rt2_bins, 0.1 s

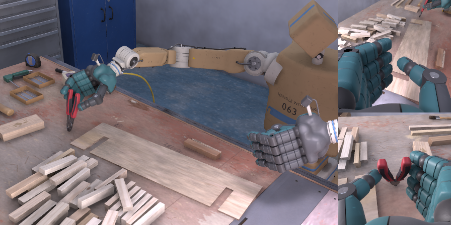R 733 -628 117, 90 -10 -42, -11 -99 0, 54, tips 0 -41 180, 43 39 183, 14 39 183, -14 39 183, -43 39 183. L 676 106 232, 42 -82 -39, -89 -45 0, 9, tips 0 19 181, 43 -16 184, 14 -16 184, -14 -16 184, -43 -16 184. Camera 1590 529 886, -67 -55 -50, -65 76 3

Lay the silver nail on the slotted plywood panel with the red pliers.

0 123 128 128 128 130 128 191 128 128 128 128 128 128 128 128 128 128 128 128 128 128 128 128 128 128 128 128 128 240 128 128 128 128 128 128 128 128 128 128 128 128 128 128 128
